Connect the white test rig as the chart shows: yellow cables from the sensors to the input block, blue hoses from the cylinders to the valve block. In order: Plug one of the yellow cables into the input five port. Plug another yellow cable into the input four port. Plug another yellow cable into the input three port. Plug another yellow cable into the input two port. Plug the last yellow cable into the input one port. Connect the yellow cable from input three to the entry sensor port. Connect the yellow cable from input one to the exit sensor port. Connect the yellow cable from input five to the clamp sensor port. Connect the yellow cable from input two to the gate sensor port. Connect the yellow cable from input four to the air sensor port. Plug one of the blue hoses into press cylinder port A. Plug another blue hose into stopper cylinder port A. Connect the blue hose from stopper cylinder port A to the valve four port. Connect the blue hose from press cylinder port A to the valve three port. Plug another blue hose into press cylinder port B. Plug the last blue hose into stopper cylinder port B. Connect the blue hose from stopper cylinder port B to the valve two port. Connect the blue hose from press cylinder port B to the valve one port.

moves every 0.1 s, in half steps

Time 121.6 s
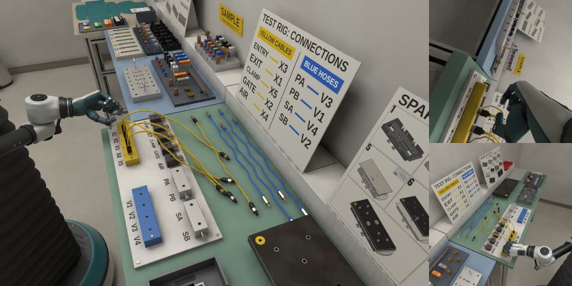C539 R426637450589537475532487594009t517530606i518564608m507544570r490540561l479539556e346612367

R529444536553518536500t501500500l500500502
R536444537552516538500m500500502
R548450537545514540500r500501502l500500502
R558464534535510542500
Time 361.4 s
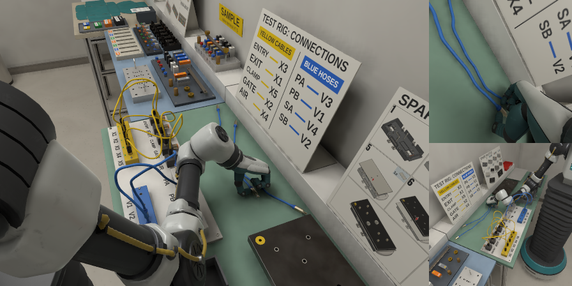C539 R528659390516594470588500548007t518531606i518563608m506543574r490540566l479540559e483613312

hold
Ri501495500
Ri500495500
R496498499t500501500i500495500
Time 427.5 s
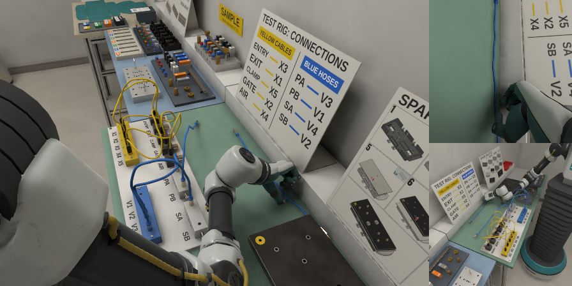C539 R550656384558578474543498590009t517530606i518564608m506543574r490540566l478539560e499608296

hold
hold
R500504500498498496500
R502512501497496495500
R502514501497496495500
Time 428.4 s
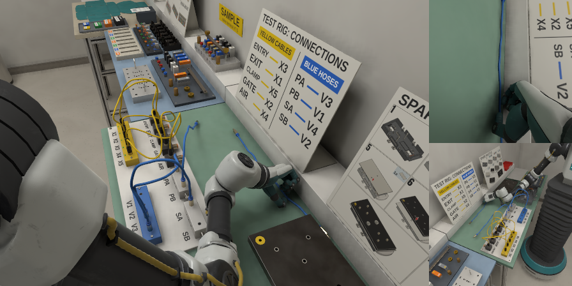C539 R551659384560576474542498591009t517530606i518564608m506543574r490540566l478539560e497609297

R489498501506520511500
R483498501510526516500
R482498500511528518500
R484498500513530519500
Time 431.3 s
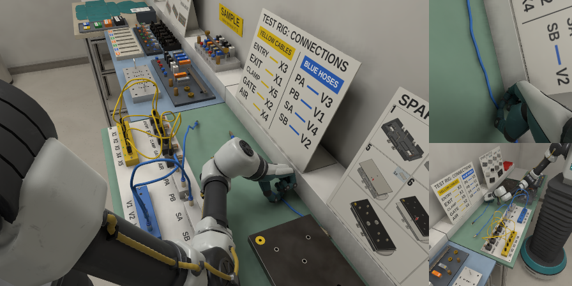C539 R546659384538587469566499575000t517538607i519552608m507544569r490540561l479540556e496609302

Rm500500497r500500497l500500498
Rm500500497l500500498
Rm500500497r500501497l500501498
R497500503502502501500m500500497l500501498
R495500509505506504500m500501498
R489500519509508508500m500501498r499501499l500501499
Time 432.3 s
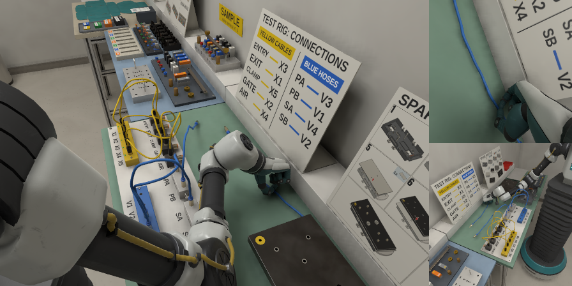C539 R542659392528593476569498573000t517538607i519552608m507545563r490542556l478542551e494609307

R467502556518486521500
R468504552515484519500r500501500
R468504546512484516500
R469504539509486514500
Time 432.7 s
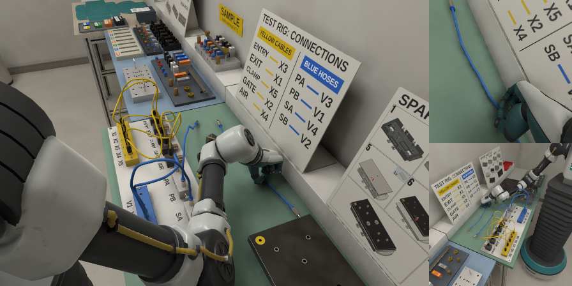C539 R536659402518598488562498579000t517538607i519552608m507545563r490543556l478542551e494609310

R472504529508486509500
R477504520506488505500
R482504511503492503500
R488504505
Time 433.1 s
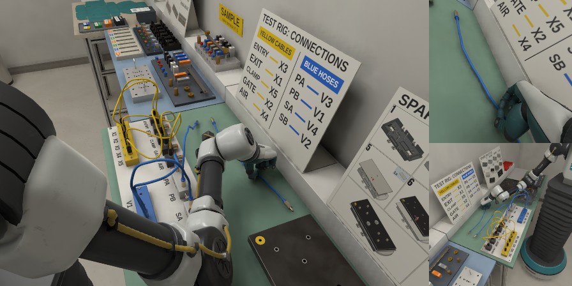C539 R532659406514599493556498583000t517538607i519552608m507545563r490543556l478542551e493609311

R492504501499498502500
R494504500
hold
hold
R497498500
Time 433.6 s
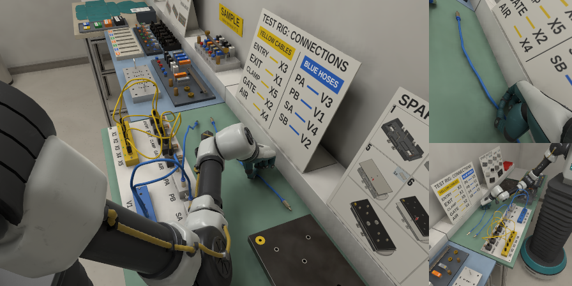C539 R531659407514599493555498584000t517538607i519552608m507545563r490543556l478542551e493609311

hold
hold
hold
R497496500
hold
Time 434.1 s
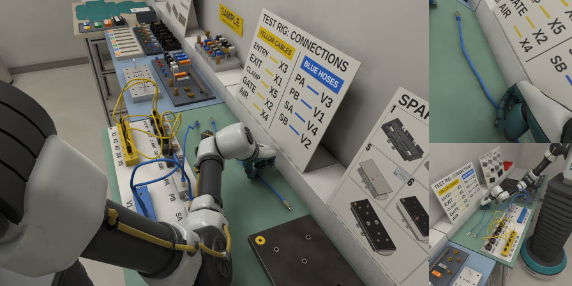C539 R531659407514599493555499584000t517538607i519552608m507545563r490543556l478542551e493609311

hold
hold
R498498499t504523483i505479483
R498502499t503516489i503487489m500500503r500499502l500499501
R497504497t501502497i500501496m500498507r500499504l501499503
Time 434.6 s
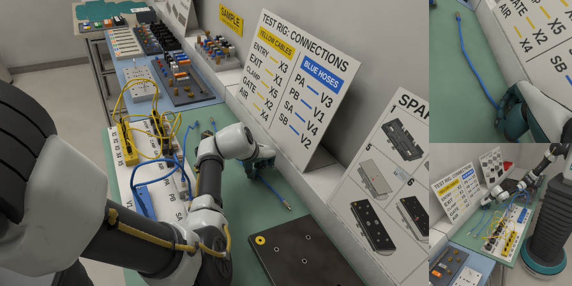C539 R531659407514599493555499584000t517538607i519552608m507545563r490543557l478541551e493609311

R496504499t501493499i499511499m500500507r500498508l501498507
Rt501490500i499512500m500500505r500499504l500499504
Rr500500502
Rt499496501i499504501m499500504r500500502l500500502
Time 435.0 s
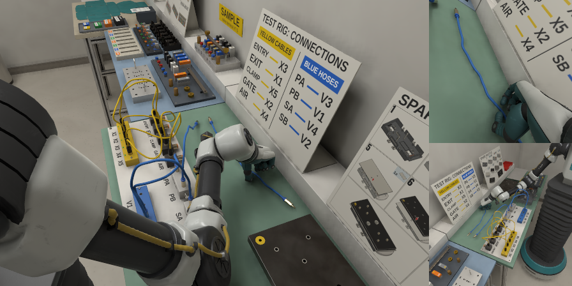C539 R531660407514599493555499584009t518530606i518564607m507544570r490541563l478540557e493609311

hold
Rm500500503
Ri500499500r500500502l500500501
Rr500499501
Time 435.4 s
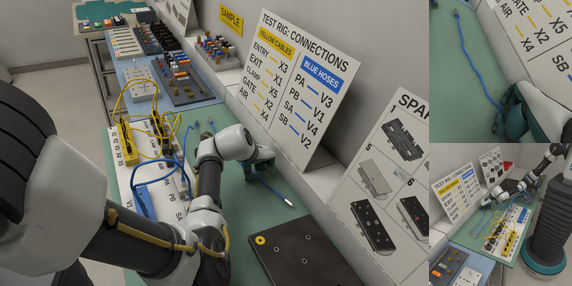C539 R531660407514599493555499584010t517529607i517565608m506544574r490541565l478539559e493609311

Rt500501499r500499501
R500498497
R503498487498506499500
R507498474494514498500
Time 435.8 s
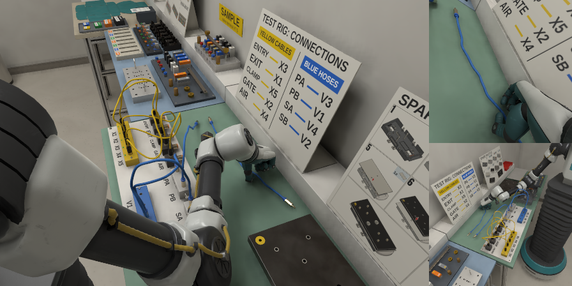C539 R531660406514599492556499583009t517530606i518564608m506544574r490540566l478539559e493609311

R511498460492522493500
R515496447489528491500
R516498437489530488500
R517498432488530489500
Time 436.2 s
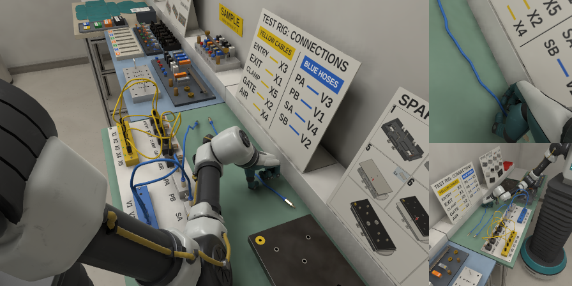C539 R534660396517597484569500572008t517530606i518564608m506544574r490540566l478539559e493610307

R518498431489530491500
R521496431491532492500i500500501
R521496439491530492500
R524498449491526495500
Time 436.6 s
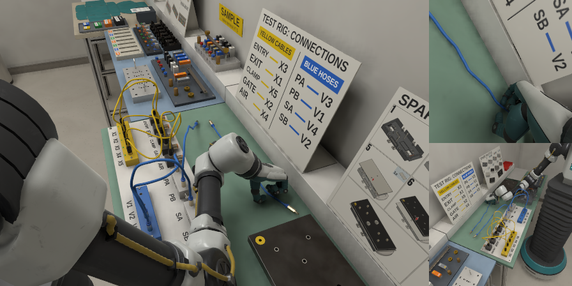C539 R539660383518595474582500557008t517530606i518564608m506544574r490540566l478539559e495610302

R521498460494520498500
R516498469496514499500
R510498479498508499500
R506498490500506500500
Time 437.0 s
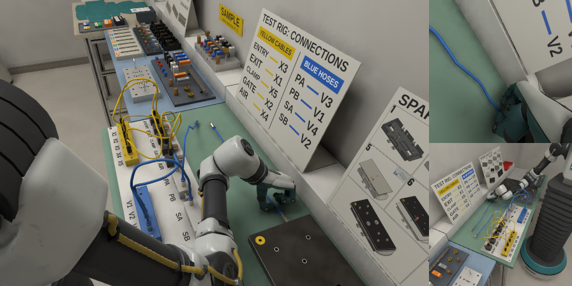C539 R542660377516594470588500548008t517530606i518563608m506544574r490540566l478539559e498609300

hold
hold
hold
Ri499501501
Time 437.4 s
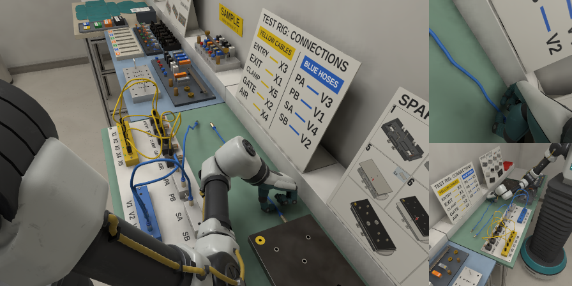C539 R543660376516594470589500546008t517530606i518563608m506544574r490540566l478539559e498609299

R497496497498502499500
R497492492497504497500
R499488483494510498500i499501500
R504486469488514495500i500501500
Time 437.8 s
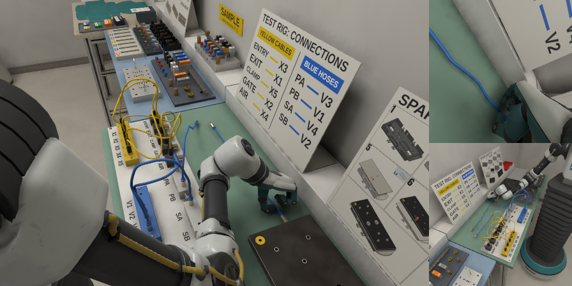C539 R543659374516593468590500544008t517530606i517564609m506544574r490540566l478539559e498609299

R506490460485518492500i500500499
R506496457485518492500
R503502466490514496500
R502506480494508498500
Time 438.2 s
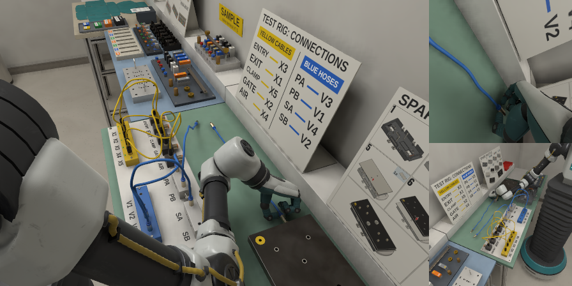C539 R544658367515590458594500534008t517530606i518564608m506544574r490540566l478539559e498609299

R501508490
hold
hold
hold
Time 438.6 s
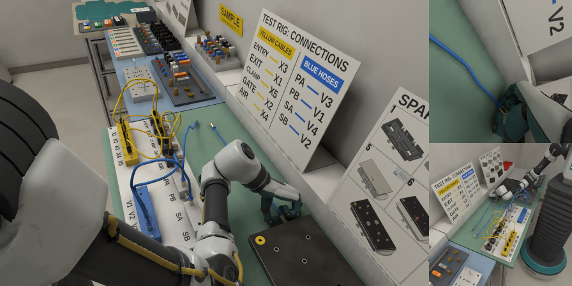C539 R544660365515589457595500532008t517530606i518564607m506544574r490540566l478539559e498609299

R498496506507496504500
R496496510513494506500
R496496510512494505500
hold
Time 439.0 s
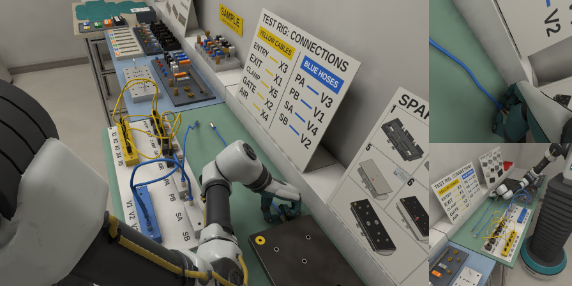C539 R544660367514592463594500535008t517530606i518564608m506544574r490540566l478539559e499608297

hold
hold
hold
Rt500504500i500495500
hold
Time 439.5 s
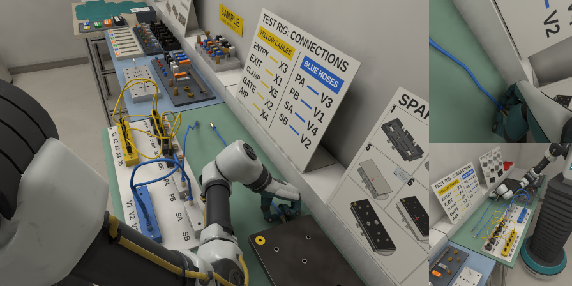C539 R544660367514592463594500535005t517532606i518562608m506544574r490540566l478539559e500608296

Ri501495500
Rt501502500i501495500
Ri500495500
Rt500498500i500499500
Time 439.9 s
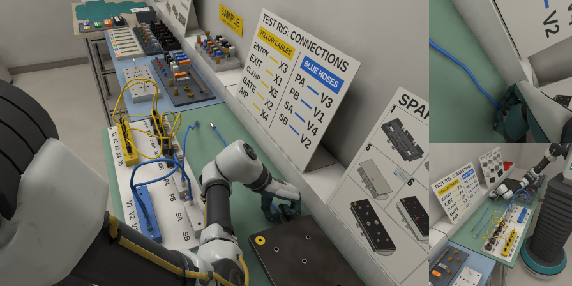C539 R544659367514592463594500535001t518534606i518557608m506544574r490540566l478539559e500608296

Rt500506496i501493495m500500498r500500498l501500499
Rt502515491i503486490m500500497r500500497l501500497
R498496499t503521487i504482486m500500497r500500497
R498490499t502517490i503485490m500500497r500500497l501500497
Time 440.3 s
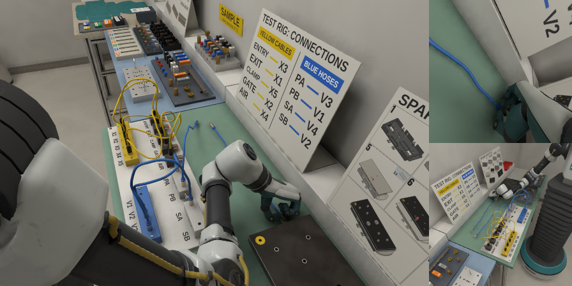C539 R544659367514592463594500535001t518535606i519557607m507544571r490540563l479540556e500608296

R498484499t501514493i502487493m500500497r500500497
R499474502t501510495i501490495m500500497r500500497l500500498
R499468502m500500497r500500497l500500498
R499464502m500500497l500500498
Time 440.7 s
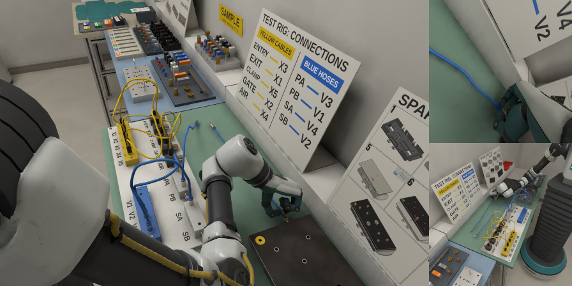C539 R544655367514592463594500535001t518535606i518557608m507544567r491540559l479540554e501607296

R497466500m500500497r500501497l500501498
R497472500
R497480500m500500497l500501499
Rm500501498r499501499l500501499
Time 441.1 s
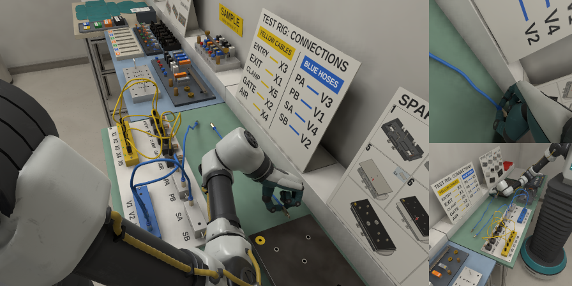C539 R544651367514592463594500535001t518535606i518557608m507544564r491541557l479541552e504605296

hold
hold
R496484502495494512500r500502499
R490470502489486525500
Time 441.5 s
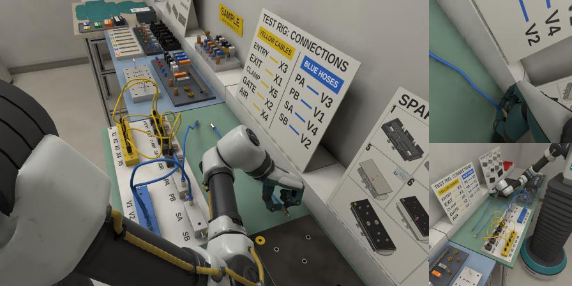C539 R543649367510592462593505537001t518535606i518557608m507545563r490542556l478541551e505605296

R482452503483478538500t501511494i503489493
R472446502476470546500t501514493i503487492
R465440501474462551500t501515491i501485490
R459438498472458553500t502517490i499484489
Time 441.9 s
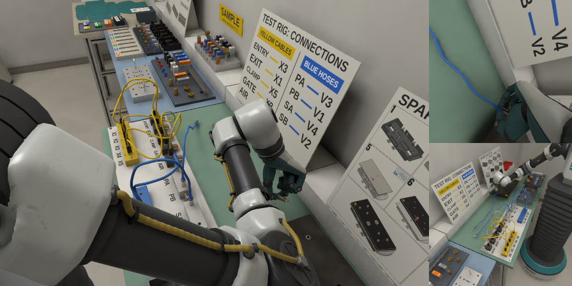C539 R538639367493585448576538552000t517536605i519556608m507545563r490543556l478541551e517594297

R457440497475456555500t503519489i503482487
R456444496478456555500t504520487i504480485
R456450493484458558500
R454458492487458560500
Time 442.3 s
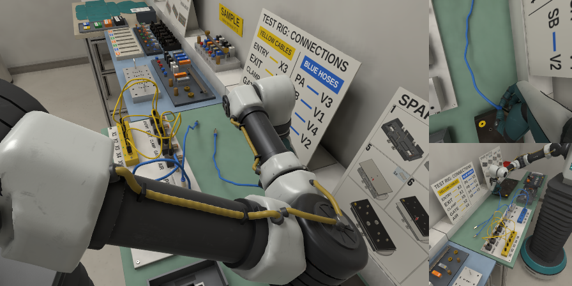C539 R529629365482572433539568562000t517536605i519556608m507545563r490543556l478541551e528579300

R453466490493460563500
R450474491497464564500
R445482489503468566500
R444492488507470568500
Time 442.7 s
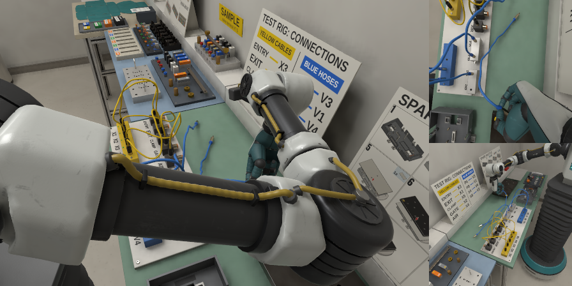C539 R519625363470561426492575566000t517536605i519556608m507545563r490543556l478541551e532571302

R442500487513472567500
R441506483519476567500
R439510481523480568500
R439516479527482566500
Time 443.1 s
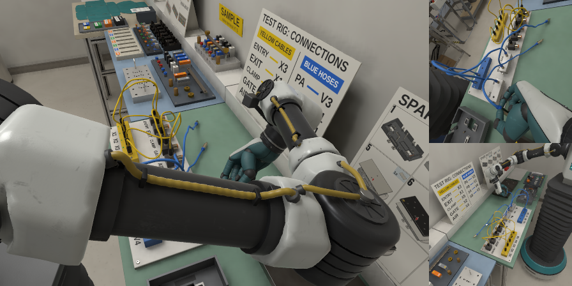C539 R507626359457554428451553569000t518536606i519556608m507545563r490543556l478541551e532570300

R438522477533486566500
R437526474537492561500
R437526474536498556500
R439526479534500549500
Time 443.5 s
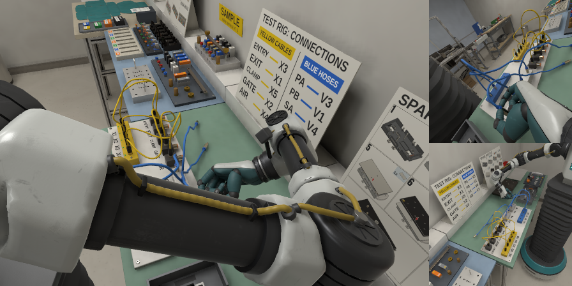C539 R495631355440549437433512574000t518536606i519556608m507545563r490543556l478541551e531574296

R454530486525502535500t502516490i504484488m500500499l500501499
R468536491516502522500t501512493i502487491m500501498r500501499
R484534497508502509500t501508496i502491494
R493528499
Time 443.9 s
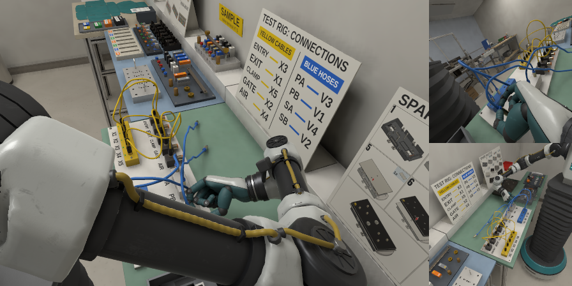C539 R489638354432547443434495575000t518536606i520556608m507546561r490544555l478542550e526583294

R497514500t501510495i501489494m500500501
hold
hold
hold
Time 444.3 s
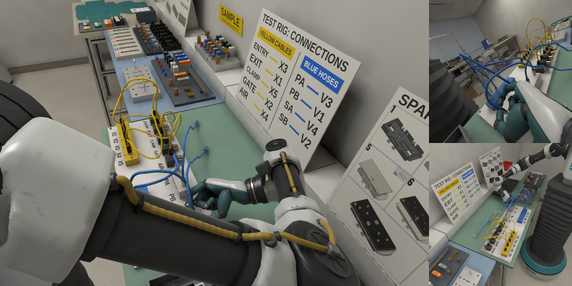C539 R489639354433547443434496575000t517535606i523555608m507546562r490544555l478542550e525585294

hold
hold
hold
hold
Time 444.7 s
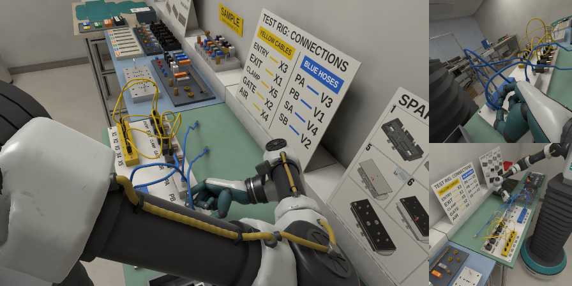C539 R489639354433547443434496575000t517535606i523555608m507546562r490544555l478542550e525585294

hold
hold
R500500500491504498500
R503502500483510495500
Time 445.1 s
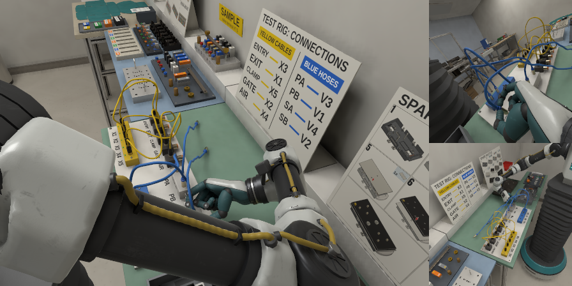C539 R489639354432546443435499576000t517535606i523555608m507546562r490544555l478542550e525585294

R504502501477512493500
R504502501477512493500
R502504501486508495500
R500506500
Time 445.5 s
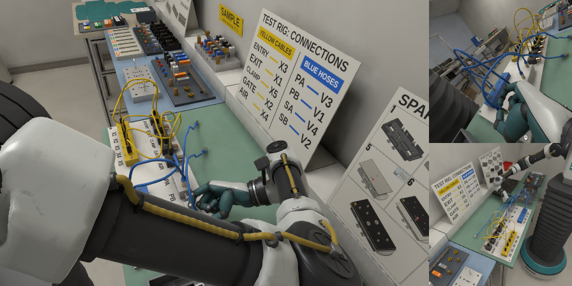C539 R490640354430541442440511580000t517535606i523555608m507546562r490544555l478542550e525584294

R497508500
R497508500
R497508500
R499506502
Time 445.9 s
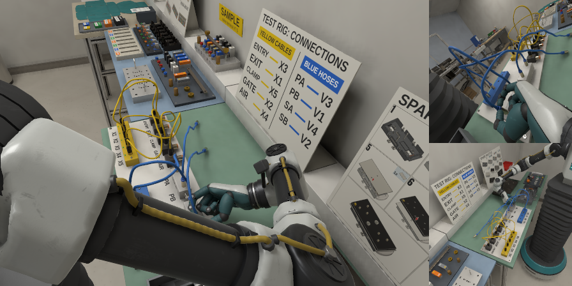C539 R490642354430541442440511580000t517535606i523555608m507546562r490544555l478542550e524586294

R500502503
R500500503
R503500503
R502502504t503512494i498488493r500500501
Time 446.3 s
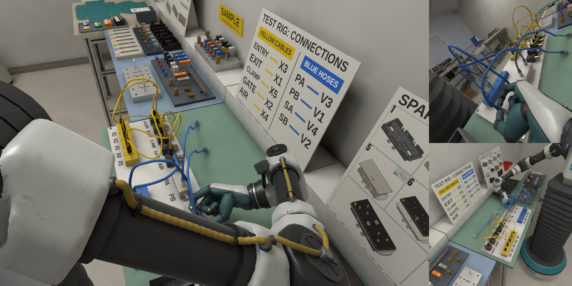C539 R491643355430541442440510580000t517535606i523556608m507546562r490544555l478542550e523587295

R503502505t503515492i499486491m500499500l500499501
R503502505t503517491i500484489
R506502505t503519489i503481485
R506502502t503520487i505479483
